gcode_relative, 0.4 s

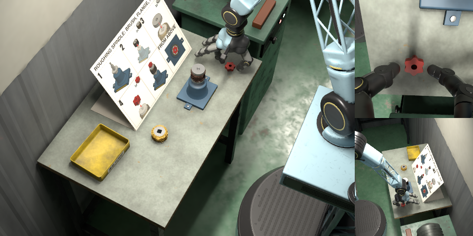R 506 -205 39, 0 0 -100, 100 -5 0, 47, tips 0 -36 175, 30 123 158, 0 34 178, -30 123 158. Camera 135 1018 1656, 23 -48 -85, -90 -43 0

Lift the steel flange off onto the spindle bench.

G91 G1 X0.6 Y0.3 Z31.3 A0.0 B0.0 C0.0 S53.0
M100 (thumb) 0.0 -1.4 0.0
M100 (middle) 0.0 2.2 0.0
